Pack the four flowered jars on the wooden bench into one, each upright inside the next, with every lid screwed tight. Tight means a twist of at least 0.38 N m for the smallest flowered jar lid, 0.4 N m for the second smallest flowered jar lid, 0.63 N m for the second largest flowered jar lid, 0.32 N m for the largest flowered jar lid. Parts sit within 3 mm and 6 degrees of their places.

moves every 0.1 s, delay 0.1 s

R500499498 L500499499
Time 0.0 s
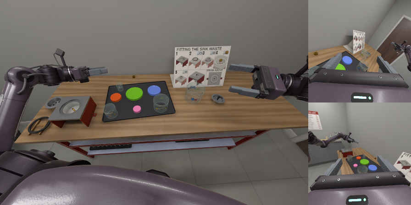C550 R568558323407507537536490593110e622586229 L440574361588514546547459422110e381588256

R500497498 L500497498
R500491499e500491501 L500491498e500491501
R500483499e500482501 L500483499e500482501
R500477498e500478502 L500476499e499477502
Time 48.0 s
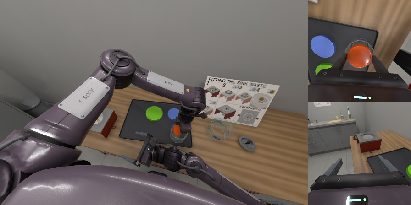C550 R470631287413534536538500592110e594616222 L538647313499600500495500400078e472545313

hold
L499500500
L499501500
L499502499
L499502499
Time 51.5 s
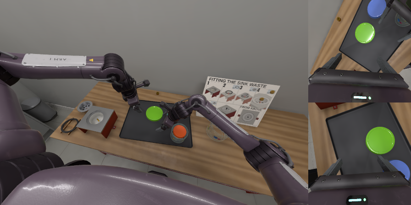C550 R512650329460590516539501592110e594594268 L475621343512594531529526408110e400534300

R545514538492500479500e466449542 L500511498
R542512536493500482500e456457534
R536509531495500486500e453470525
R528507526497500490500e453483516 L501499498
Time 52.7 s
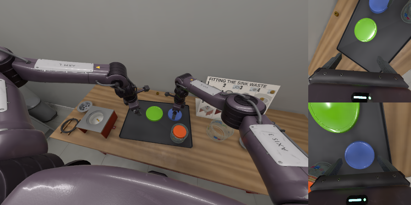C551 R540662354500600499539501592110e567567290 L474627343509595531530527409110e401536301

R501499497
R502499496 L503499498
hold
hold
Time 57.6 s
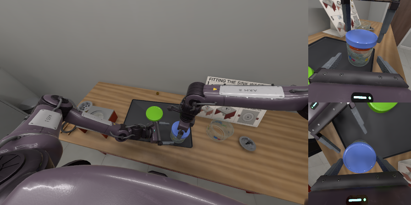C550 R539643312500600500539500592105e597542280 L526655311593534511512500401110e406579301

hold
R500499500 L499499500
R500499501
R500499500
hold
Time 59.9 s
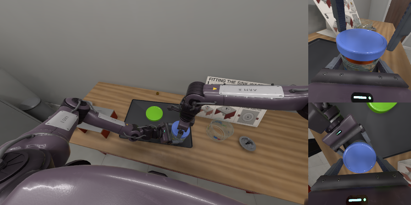C551 R539642313500600500539500592105e597542280 L540660313593534512512500401098e419586304

L500500498500500500490
L500500498500500500490
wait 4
R500500498
R500503498
R500505499
R500505499
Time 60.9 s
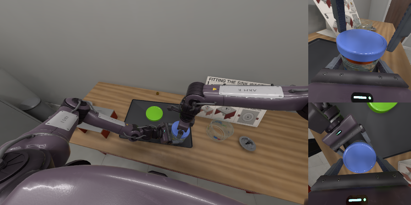C550 R539643312500600500539500592105e597543280 L540660313593534512512500401098e419586304

R500505499
R500505499
R500505498
R500505499
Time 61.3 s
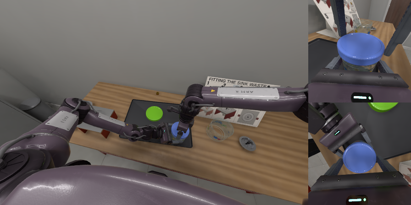C550 R539646313500600500539500592105e597544280 L540660313593534512512500401098e419586304

R500505499
R500505499
R500503499
hold
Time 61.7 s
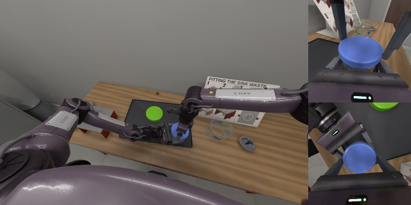C550 R539649313500600500539500592105e596546281 L540660313593534512512500401098e419586304

R500500499
hold
R500500499500501500500
R500500499500509500500
R500500499500520500500
R500500499501534501500
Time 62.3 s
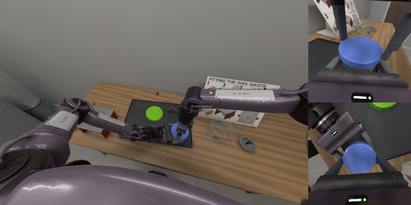C550 R539649313500600500544500590105e596546281 L540660313593534511512500401098e419586304

R500500499501546501500
R500500499500552500500
R500500499500553500500e502510499
R500500499500553500500
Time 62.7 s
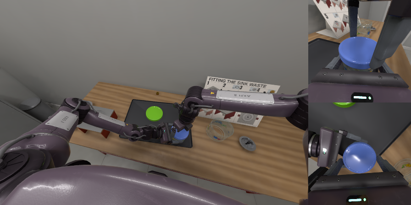C550 R539649313500600500593500536105e598552280 L540660313593534511512500401098e419586304

R499501499500553501500e501504500
R500501499500553501500e500499501
R499501499500554500500
R499501499500554500500e499502501
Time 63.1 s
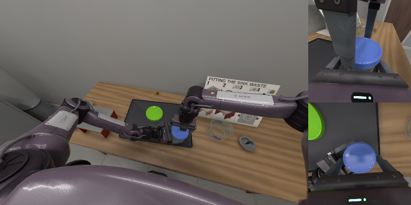C550 R539649313500600500590500457105e599553280 L540660313593534511512500401098e419586305

R499501499500553501500e499501501
R499501499500553501500e500499501
R499501499500553501500e500499500
R499501499500549500500
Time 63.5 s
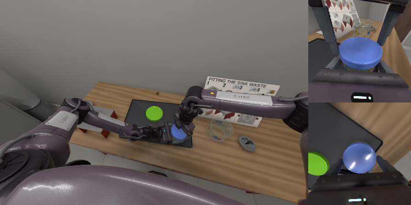C550 R539649313500600500539500408105e599553280 L540660313593534511512500401098e418586305

R499501499500543500500e499501501
R499501499501533501500e499495502
R499501499501524501500 L500499500
R500501500500520500500
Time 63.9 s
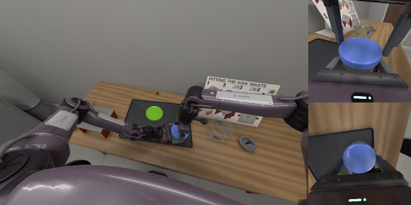C550 R539649312500600500478500402105e599552280 L540660312594534510510500401098e419586305

R500501500500519500500
R500501500501514500500
R500501500501508500500
hold
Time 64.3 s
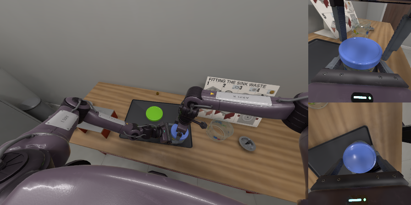C550 R539649312500600500458500409105e599554280 L540660312594534508509500400098e419586305

hold
L501499501500496500514
hold
hold
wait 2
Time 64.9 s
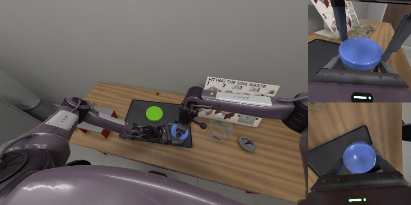C550 R539649313500600500455500411105e599554280 L540660313594534510510500401110e419586305

hold
R500497499 L495499498
R500486499e500487500 L483494497e497499500
R499473499e499472500 L472490496e477487496
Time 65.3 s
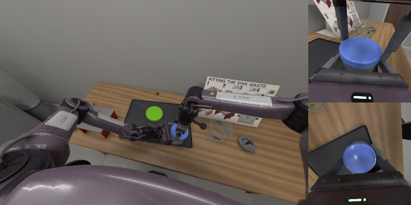C551 R538647312500600501454500411105e599551279 L537659312593534511512500401110e416584304

R499464499e496462499 L467487496497499501500
R501462499e498459495 L469489496492498502500
R509469499e503469491 L477494501483494503500
R520477500e510481487 L484498506475490505500
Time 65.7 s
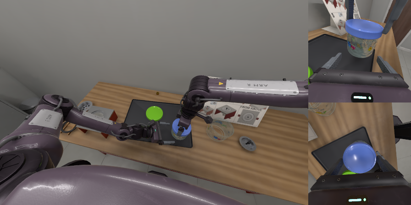C550 R541632313500600501454501411105e600535277 L525655312592538511517487402110e405577301

R536481502499499501500e521488479 L488500509470488507500
R548483503e525492474 L489502510468486507500
R553484503500498500500e525494472 L489502510469484507500
R553485503e522496473 L489502510469483508500
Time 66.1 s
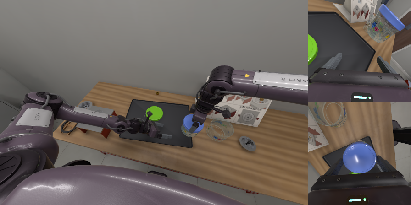C551 R559624314499600500456500410105e610531265 L518656316585552509540447425110e400572299

R552486503500498499500e519497475 L489502510470482508500
R552487503e516497476 L489502511471481508500
R553488504500499499500e513498478 L489502511472480509500
R553489503500498500500e510500482 L489503511472479509500
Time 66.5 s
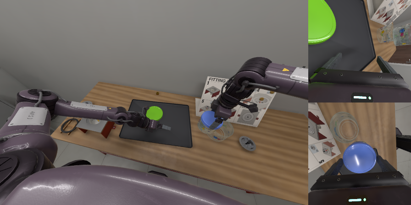C550 R579619316499600500458500409105e616530256 L514657321577564506561430463110e400570300

R551491503e508501486 L489502512473478509500
R546495503501499499500e505501491 L489502512474477510500
R534501502 L489502513475476510500
R522505501 L488503514476474510500
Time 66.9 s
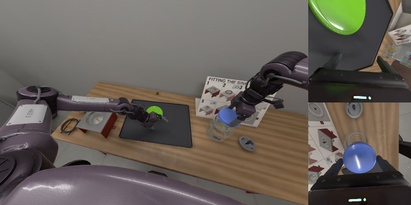C550 R602617318499600501460500408105e621531248 L508658327563577501575438523110e402568303

R510508500 L486503515478474510500
R501508499 L486503516479473511500
L485502519480472511500
L483503522481472511500
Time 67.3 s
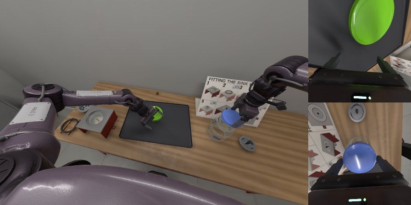C551 R605620318500600501460500408105e621532247 L503659334552586498566462564110e405568305

L480504526482471512500
L478504531484472512500e523497513
L475504538487476510500e524496513
L475503539491482507500
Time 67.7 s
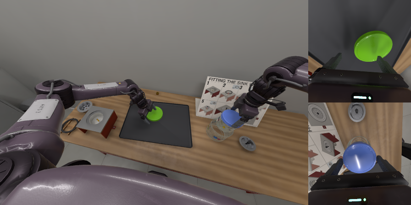C550 R605620318500600501460501408105e621532247 L493662350536593493532495595110e414567310

L480502531495490504500
L487501520499496502500
L493500508500499501500
hold
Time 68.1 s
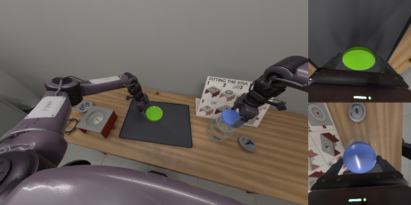C551 R605620318500600501460501408105e621532247 L487662359533594492522500598110e419567311

hold
hold
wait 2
R498499499 L499501499
R498499499
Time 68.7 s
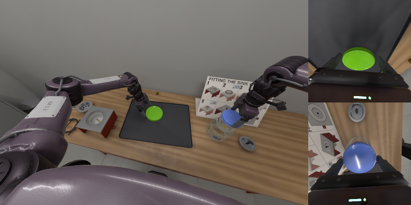C551 R605620318500600501460501408105e621532247 L487662359533594492522500597110e419567312

L499500498
L499499498
hold
hold
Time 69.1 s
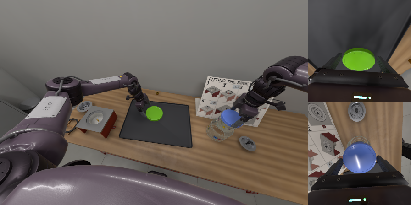C551 R605620318500600501460501408105e621532247 L487662359533594492522500597110e419567312

R500502499
R500507499
R500514500
R501520500
R500526499
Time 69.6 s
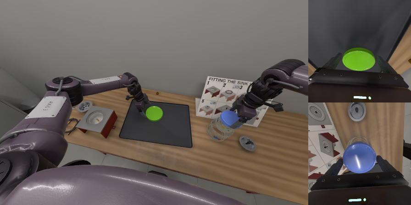C551 R605624318500600501460501408105e621533248 L487662359533594492522500597110e419567312

R499530499
R499530498e496508512
R500527498500500500500e498511509
R499521499e498515509
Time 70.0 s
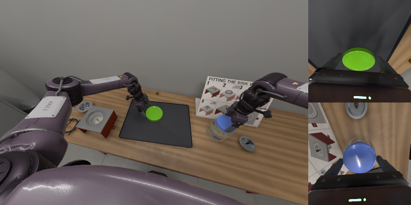C551 R605639318500600500460500408105e621540251 L487663359533594492522500597110e419567312

R499516498e499513506
R499508499e499507504
Re499504503
hold
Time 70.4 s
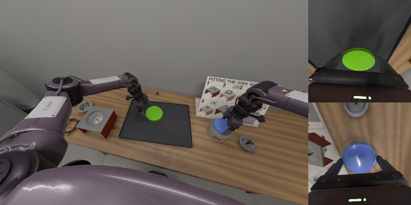C551 R605645318500600500460500408105e621543252 L487663359533594492522500597110e419567312

hold
R500499500
R500501500
R500502499
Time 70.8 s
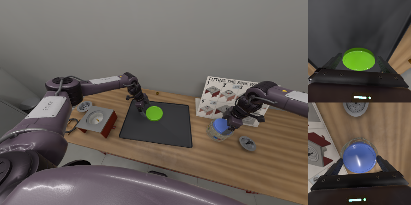C551 R605645318500600500460500408105e621543252 L487662359533594492522500597110e419567312

R500501499
R499500499
R499500499500500500514
hold
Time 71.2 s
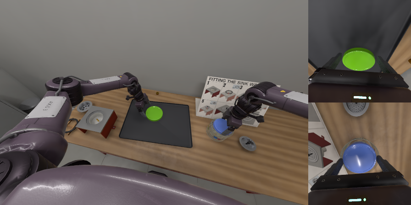C551 R605646318500600500460500408105e621544253 L487662359533594492522500597110e419567312

hold
hold
hold
hold
